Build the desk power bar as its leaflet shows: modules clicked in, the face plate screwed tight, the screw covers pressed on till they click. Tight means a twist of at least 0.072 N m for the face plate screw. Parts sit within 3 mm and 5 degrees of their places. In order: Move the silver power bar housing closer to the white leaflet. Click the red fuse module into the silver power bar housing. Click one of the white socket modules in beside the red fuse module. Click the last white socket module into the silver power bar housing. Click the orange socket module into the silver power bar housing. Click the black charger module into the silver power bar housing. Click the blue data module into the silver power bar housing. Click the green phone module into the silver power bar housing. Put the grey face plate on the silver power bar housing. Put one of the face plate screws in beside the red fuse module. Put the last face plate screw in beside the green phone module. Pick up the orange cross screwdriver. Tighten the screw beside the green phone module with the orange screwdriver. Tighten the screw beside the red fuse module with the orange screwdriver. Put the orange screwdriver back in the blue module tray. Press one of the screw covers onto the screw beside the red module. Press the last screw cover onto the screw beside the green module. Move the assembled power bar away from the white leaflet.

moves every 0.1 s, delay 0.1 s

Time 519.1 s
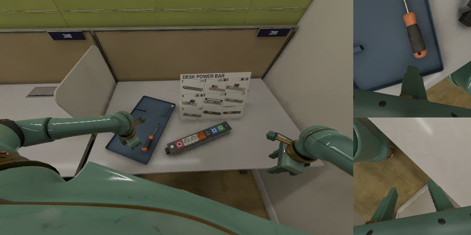C555 R598628284500600500551501586058e633565221 L445647312500600500566500425000e384571286 E516554

L448502498500475500500
L450501498500476500500
L453501499499478501500
L461501499499481501500
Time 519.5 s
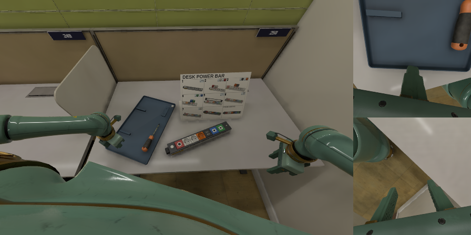C555 R598628284500600500551501586058e633565221 L423648312500600501589500455000e373556279 E516554

L472501499500486500500
L486500499500493500500
L496500500500498500500
hold
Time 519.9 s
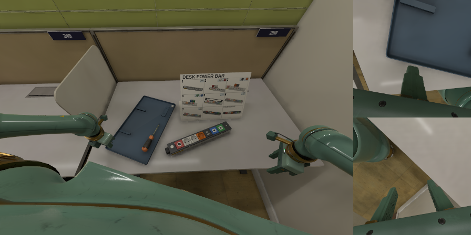C555 R598628284500600500551501586058e633565221 L413649311500600500595500470000e371547276 E516554

hold
B500500499
B500501492
B501502481
